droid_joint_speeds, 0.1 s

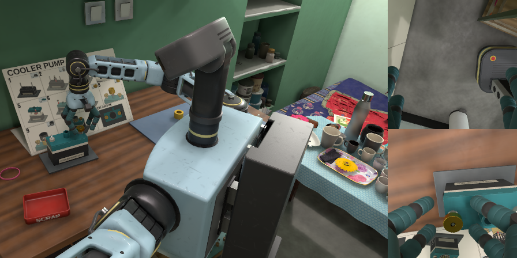R joints 86 36 -79 80 -95 98 165, 548 -188 132, 0 0 -100, 52 85 0, 38, tips 18 -27 131, 19 27 131, -19 27 131, -19 -28 131. L joints 30 119 -26 111 -64 88 -83, 337 472 221, 0 0 -100, 0 -100 0, 112, tips 19 66 131, 19 -66 131, -19 -66 131, -19 66 131. Torso joints 633. Base. Camera -160 576 811, 32 -78 -55, -89 -44 11

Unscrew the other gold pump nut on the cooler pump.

[-0.08, 0.01, -0.03, 0.01, -0.05, -0.09, 0.00, 0.66, 0.000, 0.000, 0.000, 0.000, 0.000, 0.000, 0.000, 0.000, 0.000, 0.000, 0.000, 0.000, 0.00, 0.00, 0.00, 0.00, 0.00, 0.00, 0.00, 0.00, 0.000, 0.000, 0.000, 0.000, 0.000, 0.000, 0.000, 0.000, 0.000, 0.000, 0.000, 0.000, 0.000, 0.000, 0.000, 0.00]
